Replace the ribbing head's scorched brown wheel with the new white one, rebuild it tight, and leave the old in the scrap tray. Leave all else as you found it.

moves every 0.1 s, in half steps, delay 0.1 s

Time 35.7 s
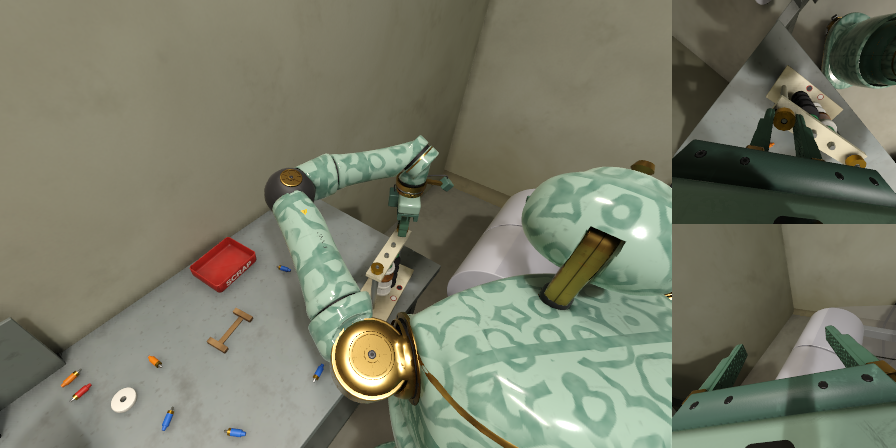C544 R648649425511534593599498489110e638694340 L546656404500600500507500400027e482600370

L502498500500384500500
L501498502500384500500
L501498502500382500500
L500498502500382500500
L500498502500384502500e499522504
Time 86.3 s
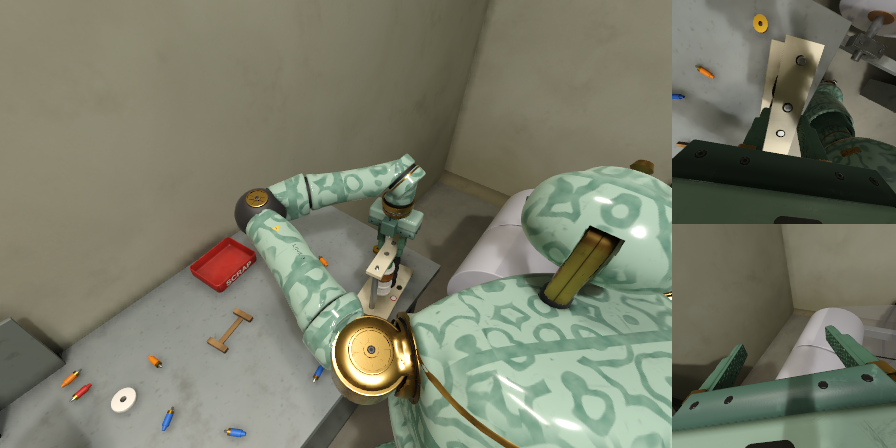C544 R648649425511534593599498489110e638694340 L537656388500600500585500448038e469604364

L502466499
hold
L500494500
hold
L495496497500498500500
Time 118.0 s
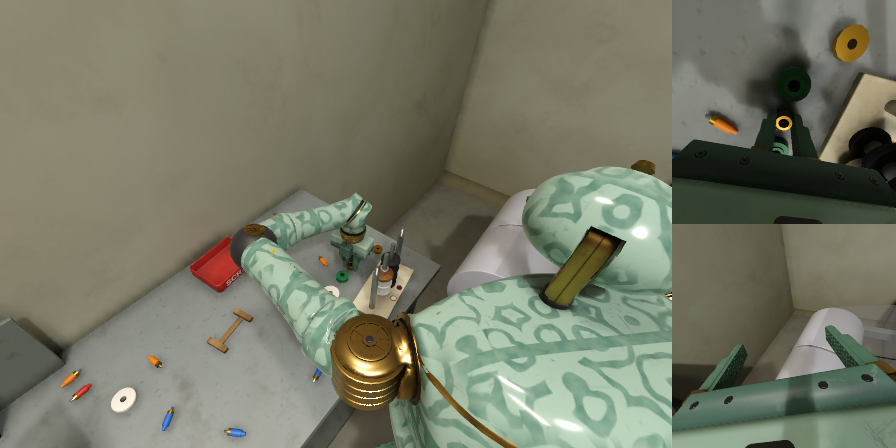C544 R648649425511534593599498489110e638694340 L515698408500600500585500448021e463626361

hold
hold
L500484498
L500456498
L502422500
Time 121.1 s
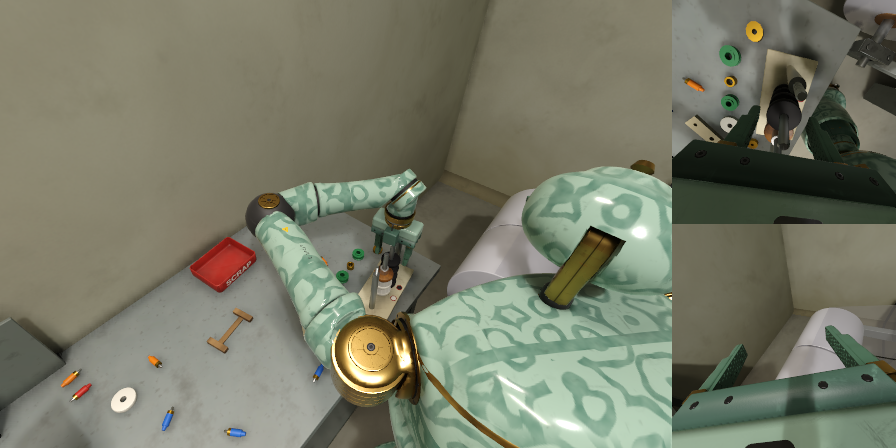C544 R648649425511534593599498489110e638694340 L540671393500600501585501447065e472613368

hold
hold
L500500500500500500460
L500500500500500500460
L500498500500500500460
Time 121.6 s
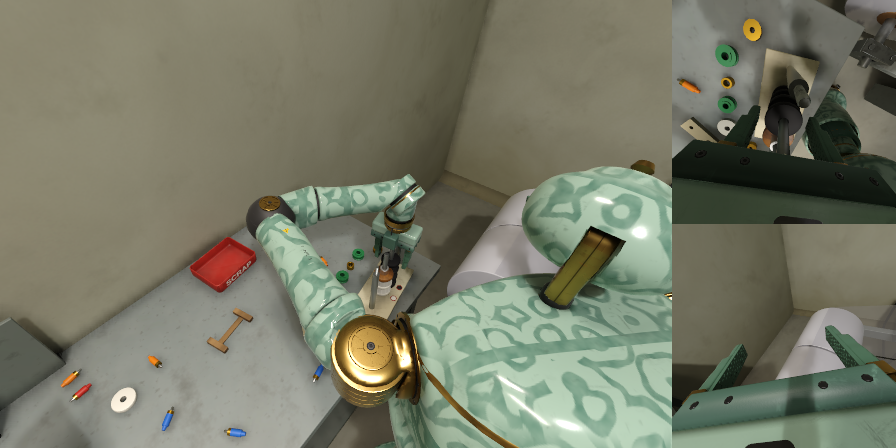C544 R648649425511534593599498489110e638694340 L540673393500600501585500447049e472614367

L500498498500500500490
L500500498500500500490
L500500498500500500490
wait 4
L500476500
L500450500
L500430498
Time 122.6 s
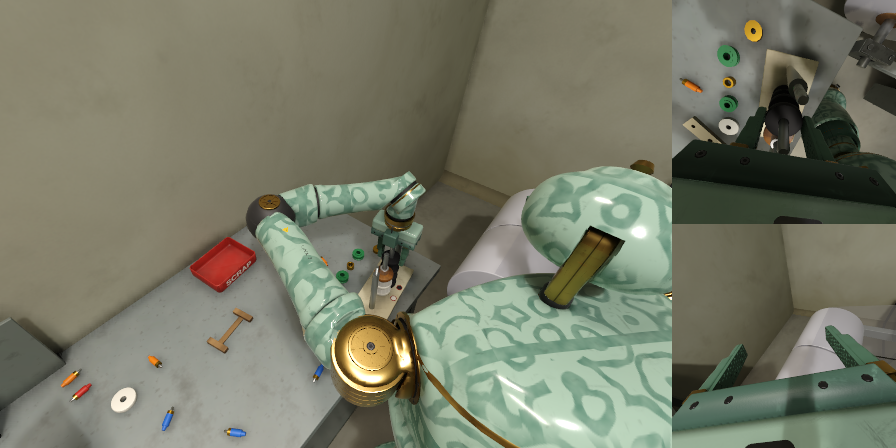C544 R648649425511534593599498489110e638694340 L540668393500600501585500447049e472611367

L500424498
L500430500
L500446500
L500470498
hold
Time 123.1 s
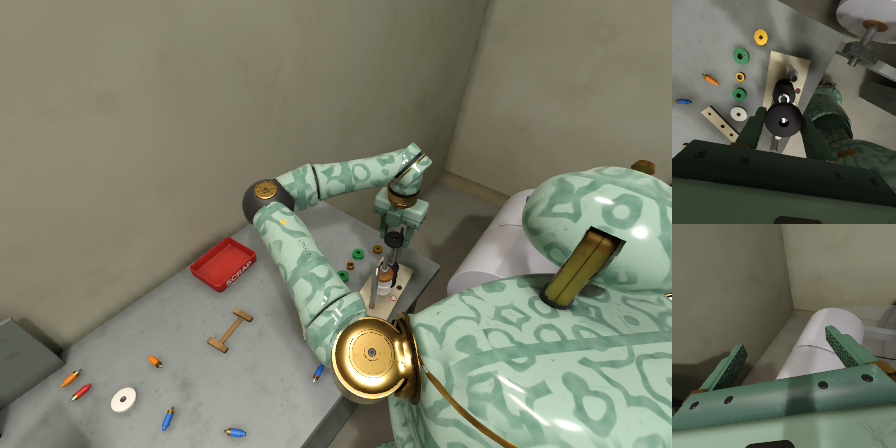C544 R648649425511534593599498489110e638694340 L540653392500600501585501447049e472602366

hold
L500500500
hold
L500500500500500498500
L489498512
L472498530
L452504554
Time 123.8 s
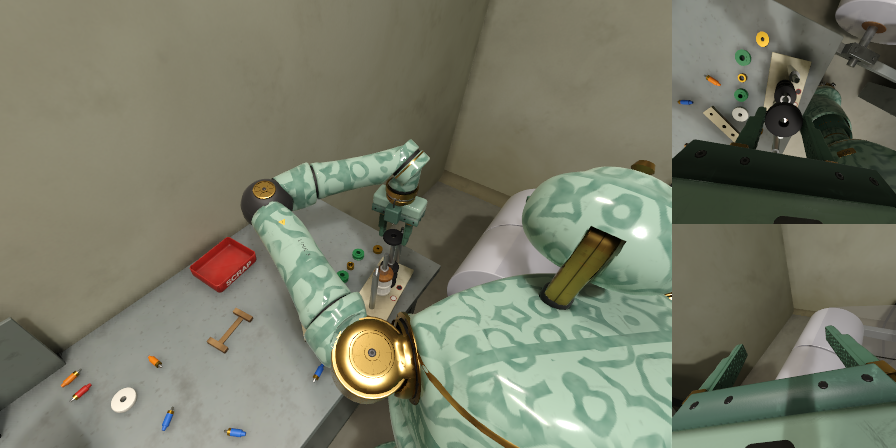C544 R648649425511534593599498489110e638694340 L537653395501600500585500447049e471602365

L437516575
L428532584500498500500
L428550584
L431564580
L434574577
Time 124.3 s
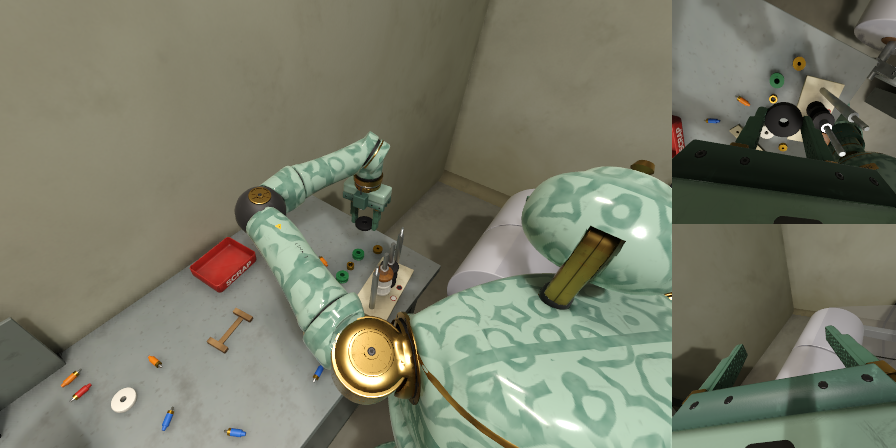C544 R648649425511534593599498489110e638694340 L520663417501600499585499448049e469607365

L440582570
L448592562503500503500
L460598548
L474602531
L486592515
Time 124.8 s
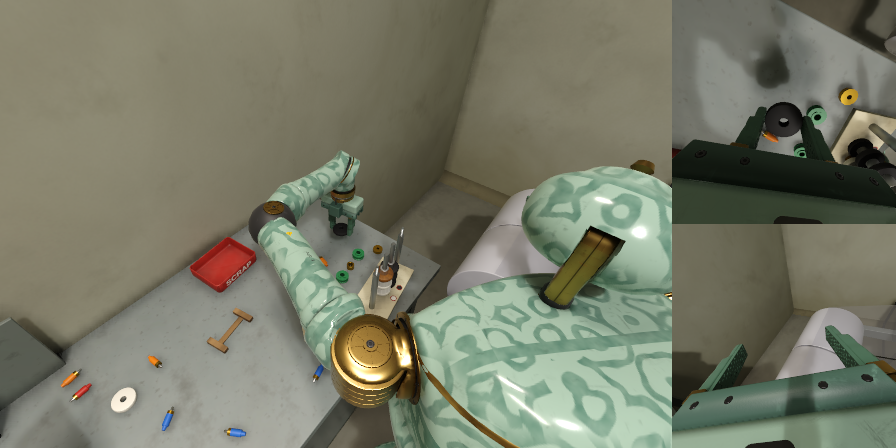C544 R648649425511534593599498489110e638694340 L508684431500600500585500448049e472618368

L497568503
L502542500
L502524499
L500514498
hold
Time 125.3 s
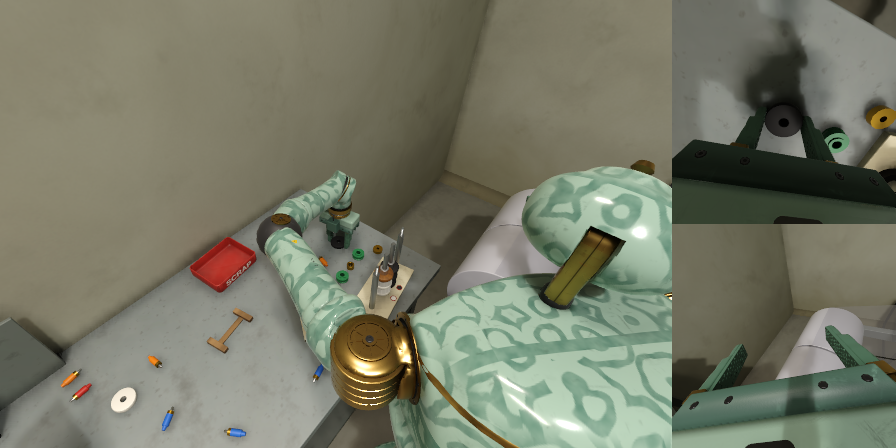C544 R648649425511534593599498489110e638694340 L507698432500600501585500448049e474627369

hold
hold
L500502498498500500516
hold
hold
L500500500
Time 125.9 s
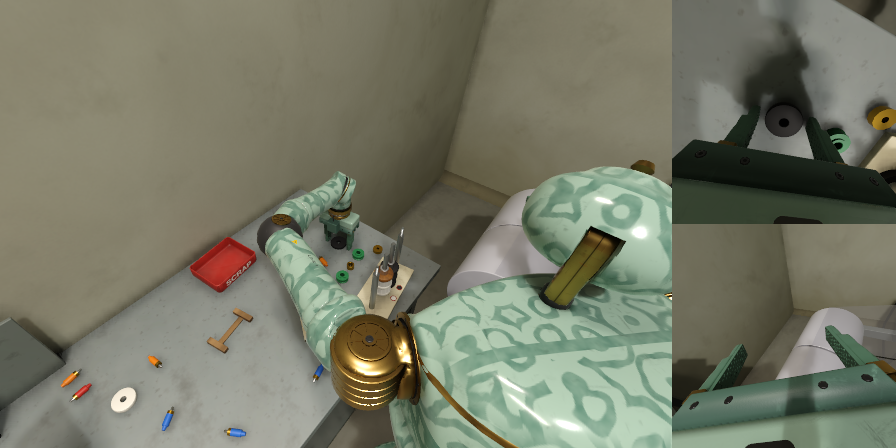C544 R648649425511534593599498489110e638694340 L507699432500600500585500448065e475627369

L500486498
L500460498
L508432485
L521412466
L533406446
L541408432
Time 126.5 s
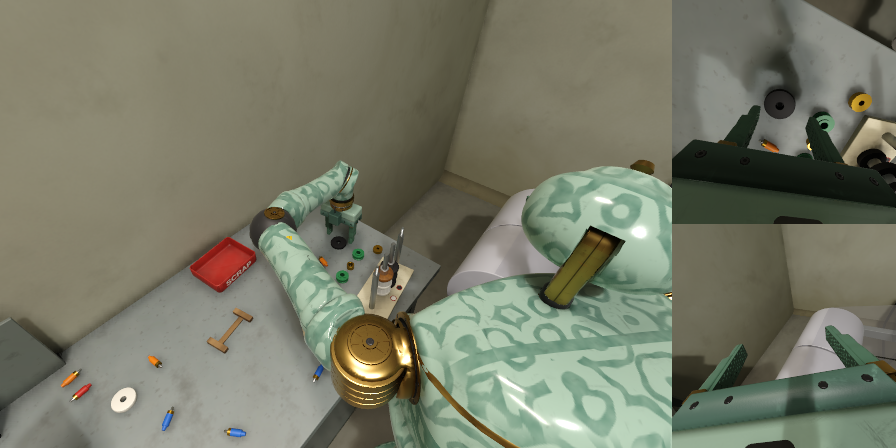C544 R648649425511534593599498489110e638694340 L509686429500600500585500448065e471620367

L545414424
L545414422
L548416421
L548422419
L552432414499500498472
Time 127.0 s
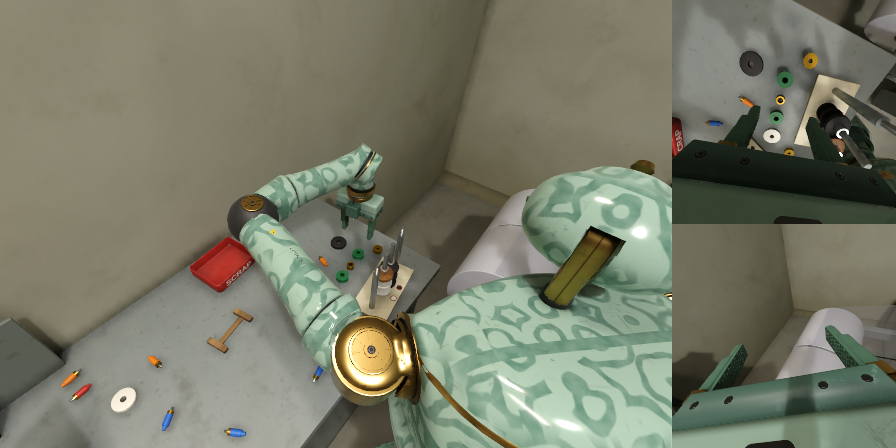C544 R648649425511534593599498489110e638694340 L521662407500600501585501448065e465605361

L553450408
L549468415
L539484431
L528494451
L518500467
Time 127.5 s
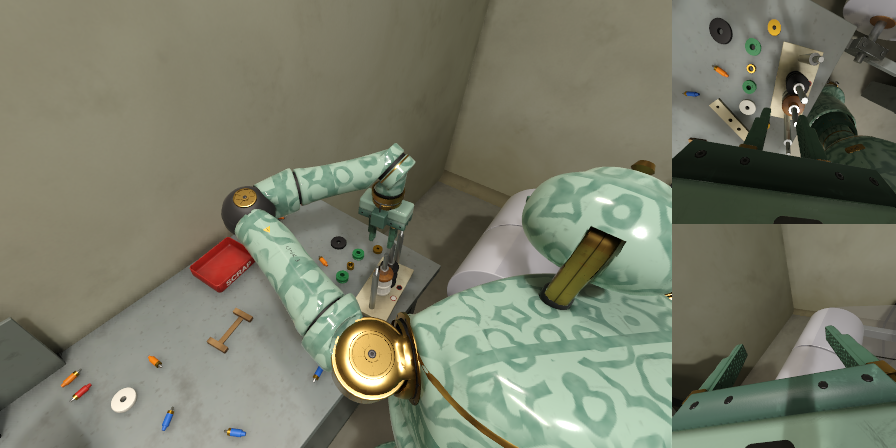C544 R648649425511534593599498489110e638694340 L533652387500600501585500448037e465602360

L511500482
hold
hold
hold
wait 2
L500526498500502502500
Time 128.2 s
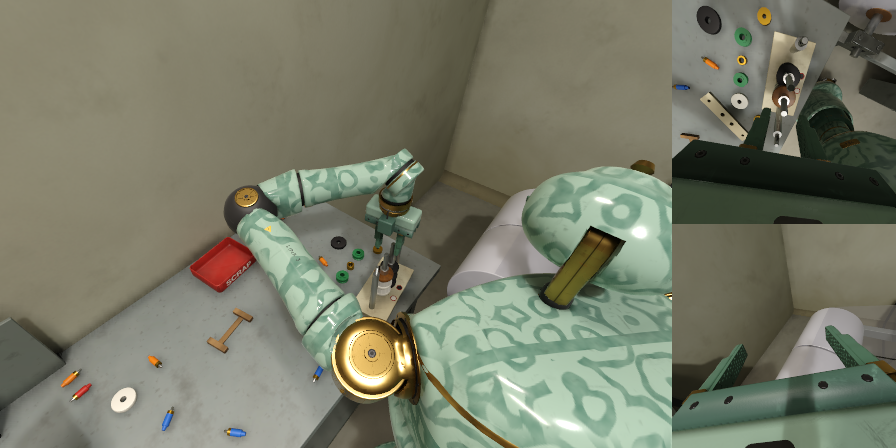C544 R648649425511534593599498489110e638694340 L534652384501600500585500448037e465602361

L501554496
L501574496
L500576498
L500560498
L500542498500500500500
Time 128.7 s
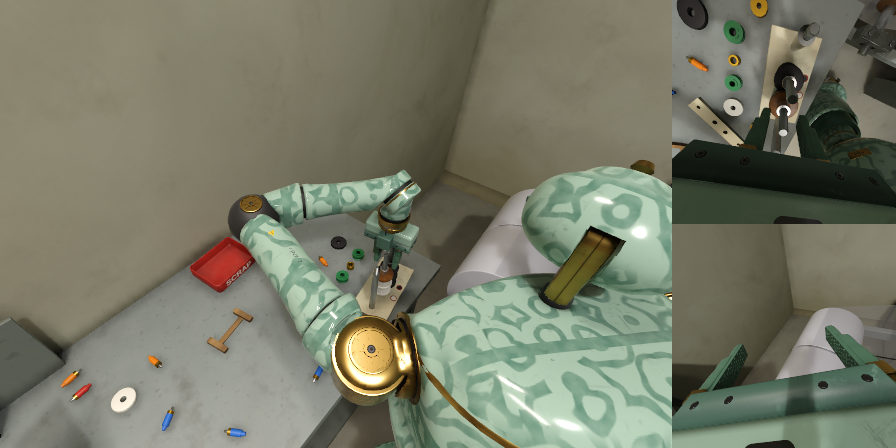C544 R648649425511534593599498489110e638694340 L535668384500600500585500447037e465611363

L500526500
L500516500
hold
hold
hold
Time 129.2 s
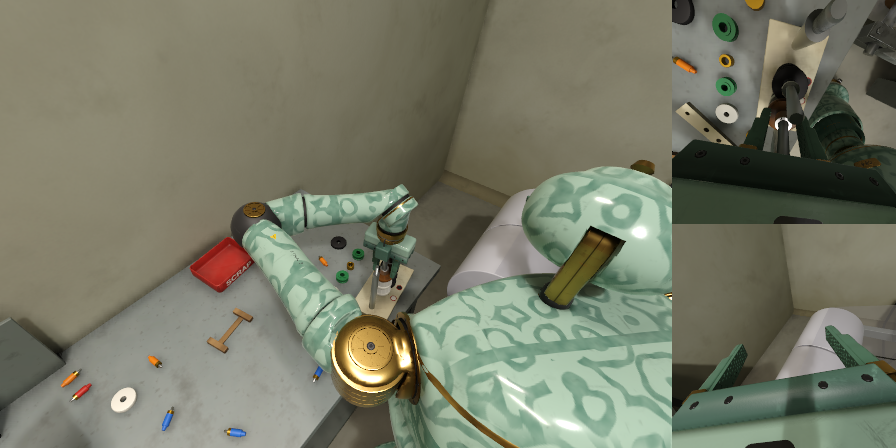C544 R648649425511534593599498489110e638694340 L535673384500600500585500447037e465614363

L498498500500500500463
hold
L500500498
hold
hold
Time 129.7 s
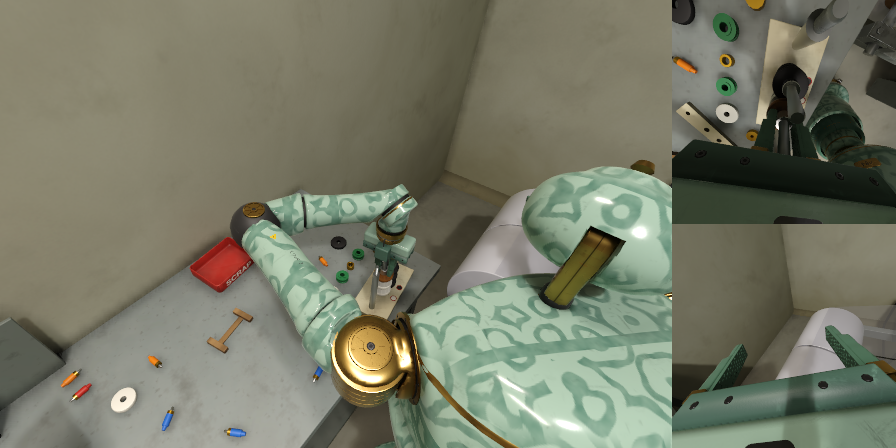C544 R648649425511534593599498489110e638694340 L535673384500600500585500447021e465614363

hold
L500474500
L500448500
L500428498
L500422498
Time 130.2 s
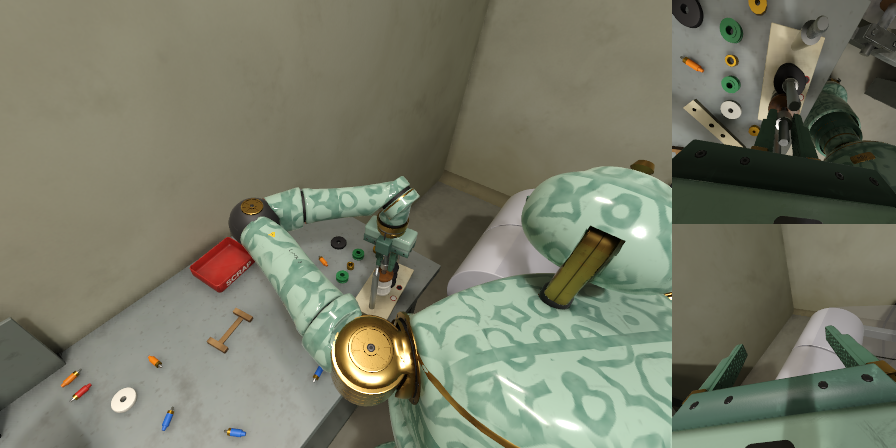C544 R648649425511534593599498489110e638694340 L535664384500600500585500447021e465608362

L500430500
L502446500
L502470499
L500488498
hold
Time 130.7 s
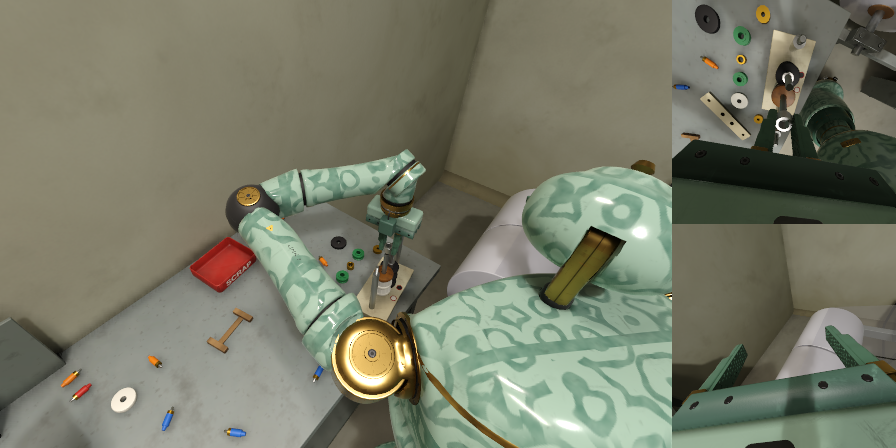C544 R648649425511534593599498489110e638694340 L535653384499600500585500447021e466602361

hold
L475500510
L448500520
L419510528
L403524534
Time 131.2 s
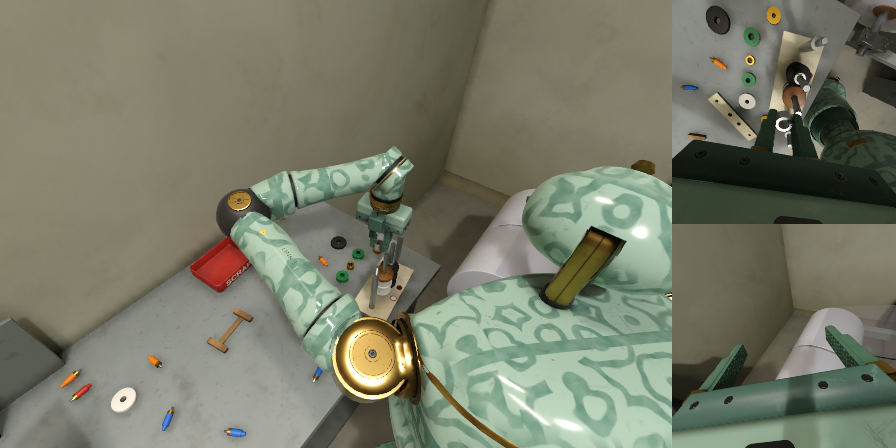C544 R648649425511534593599498489110e638694340 L525653387500600500585500447021e460603356

L401544536500498500500
L408560533
L412574530
L417584529
L430594524
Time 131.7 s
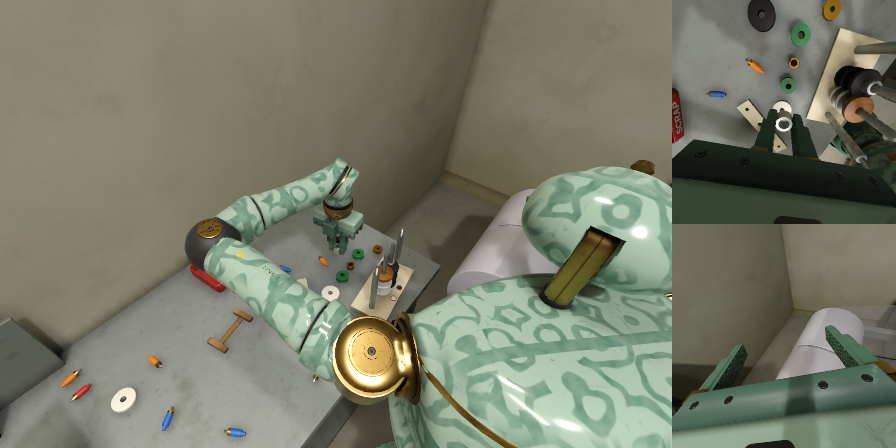C544 R648649425511534593599498489110e638694340 L501670397500600499585499448021e450612346

L444600519
L462600511
L480594506
L491572502
L498550500502500500500
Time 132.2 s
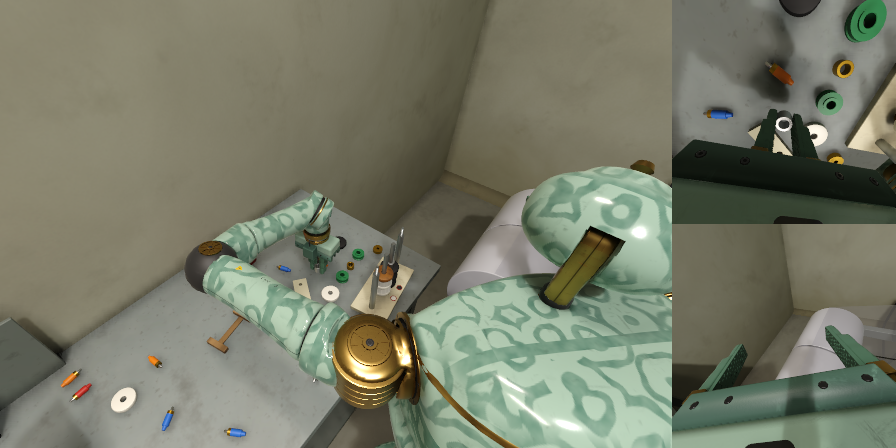C544 R648649425511534593599498489110e638694340 L492693400500600499585499448021e448621344

L502530499
L502518499
hold
L500502500
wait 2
L500502500500500500516
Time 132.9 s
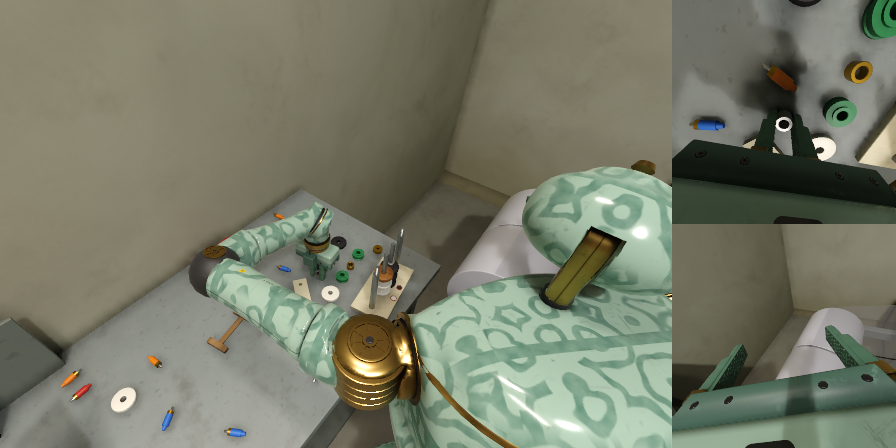C544 R648649425511534593599498489110e638694340 L492698400500600500585500448021e449625345

hold
hold
hold
L500482498
L502452499
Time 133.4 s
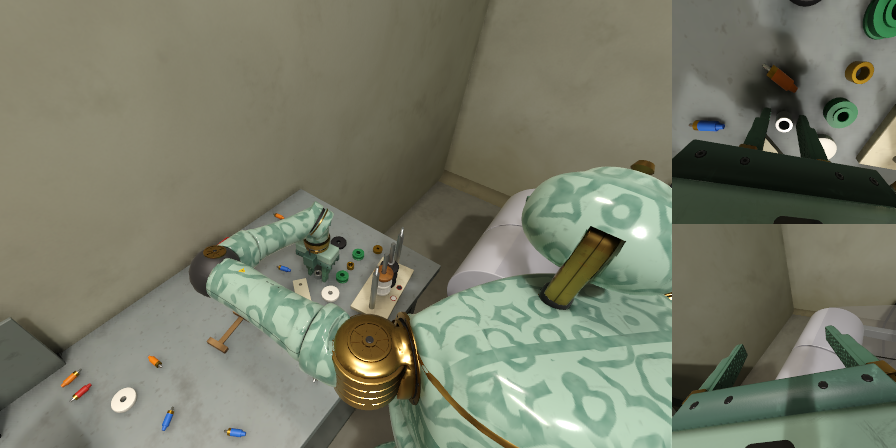C544 R648649425511534593599498489110e638694340 L492698400500600500585500448037e449624345

L509420498
L522394493
L541384485
L561386478
L577396471
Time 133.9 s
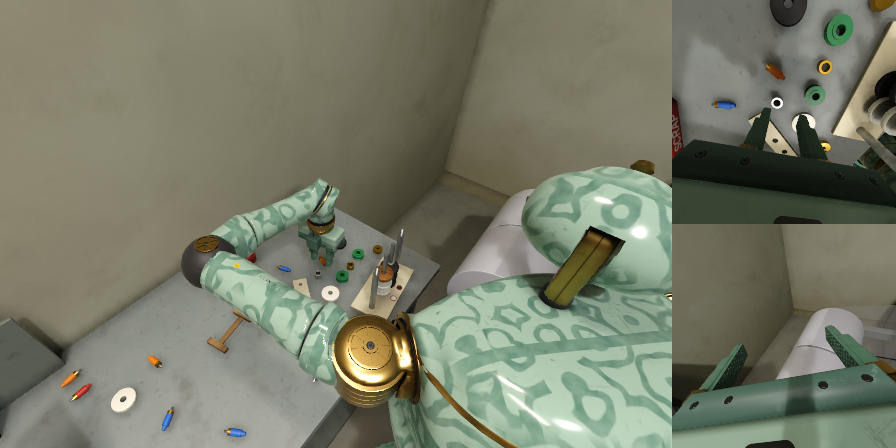C544 R648649425511534593599498489110e638694340 L498674398500600500585500448037e449613345

L590406466
L600420462498500500528
L606438460e548460547
L602458461
L586478467500502500500
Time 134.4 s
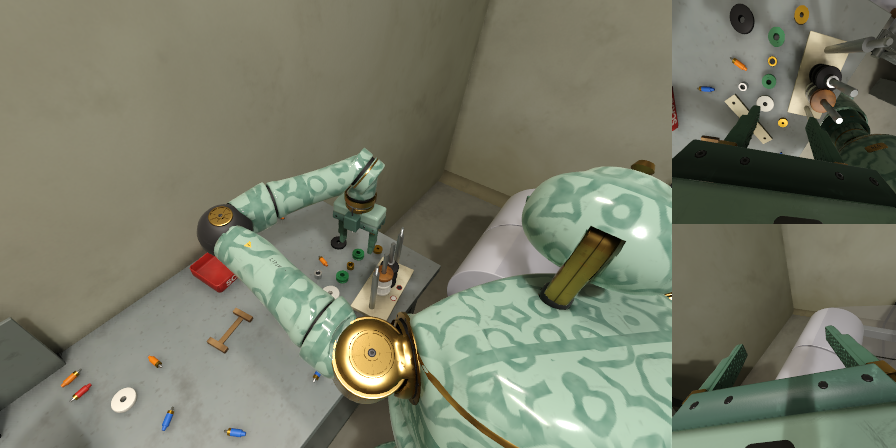C544 R648649425511534593599498489110e638693340 L522654389499600500585501448065e460603356

L563492476
L541500483
L523500489
hold
hold
